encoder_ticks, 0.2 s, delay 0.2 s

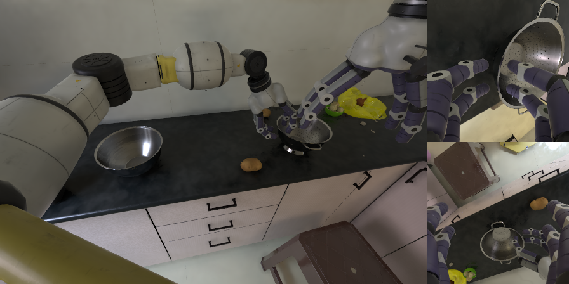R joints 102 29 -70 94 104 -115 -25, 649 -187 1181, 0 0 -100, -9 100 0, 202, tips 29 -117 235, 29 116 235, -29 116 235, -29 -116 235. L joints 97 19 -95 73 -74 60 -18, 873 -37 965, 17 -47 -87, 29 -81 50, 38, tips 30 32 234, 29 -32 235, -29 -32 235, -29 32 234. Torso joints 582. Camera 150 28 1455, 71 25 -66, 34 -94 0
3212,2377,1257,3115,3228,739,1759,202,29,-117,235,29,116,235,-29,116,235,-29,-116,235,3156,2259,962,2882,1211,2733,1839,38,30,32,234,29,-32,235,-29,-32,235,-29,32,234,582

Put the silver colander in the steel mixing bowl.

3212,2377,1257,3115,3228,739,1759,202,29,-117,235,29,116,235,-29,116,235,-29,-116,235,3156,2260,963,2883,1212,2733,1839,23,30,24,234,29,-24,235,-29,-22,235,-29,24,234,582
